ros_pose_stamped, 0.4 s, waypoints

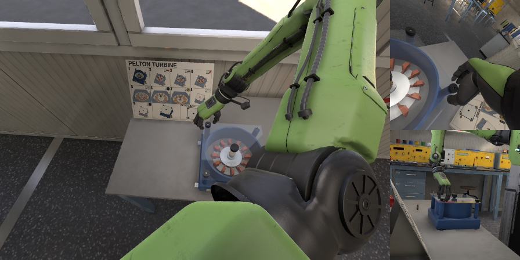R 390 -328 176, 2 -9 -100, 33 94 -8, 40, tips 15 19 124, 24 74 126, 6 74 125, -10 40 66. Base. Head -37 57. Camera 105 -42 750, 43 -33 -84, -61 -80 0
pose: {position: {x: 0.3902, y: -0.3284, z: 0.1759}, orientation: {x: 0.169, y: 0.985, z: -0.042, w: 0.019}}
gripper: {position: 0.0400}
thumb: {thumb_x: 0.0149, thumb_y: 0.0193, thumb_z: 0.1242}
index: {index_x: 0.0239, index_y: 0.0741, index_z: 0.1256}
middle: {middle_x: 0.0063, middle_y: 0.0744, middle_z: 0.1253}
ring: {ring_x: -0.0100, ring_y: 0.0402, ring_z: 0.0659}
base: {forward: 0.0000, left: 0.0000, turn_left: 0.000}
head: {pan: -0.651, tilt: 1.001}

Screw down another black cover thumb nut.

pose: {position: {x: 0.3900, y: -0.3285, z: 0.1770}, orientation: {x: 0.063, y: 0.996, z: -0.054, w: 0.020}}
gripper: {position: 0.0401}
thumb: {thumb_x: 0.0155, thumb_y: 0.0184, thumb_z: 0.1243}
index: {index_x: 0.0235, index_y: 0.0748, index_z: 0.1259}
middle: {middle_x: 0.0063, middle_y: 0.0745, middle_z: 0.1252}
ring: {ring_x: -0.0101, ring_y: 0.0402, ring_z: 0.0660}
base: {forward: -0.0002, left: 0.0000, turn_left: 0.000}
